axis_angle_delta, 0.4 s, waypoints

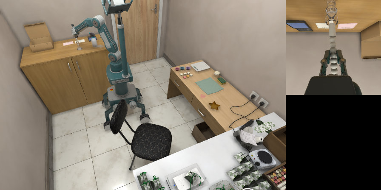R 430 -431 363, 21 -79 -57, 96 26 -1, 16. Base. Camera 79 1562 1249, -16 -68 -72, -97 23 -1

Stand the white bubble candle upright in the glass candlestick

position: 0.0 0.0 -1.8; rotation: 0.23 -0.95 -0.22 0.2; gripper: 0.0
base: 0.0 0.1 0.0
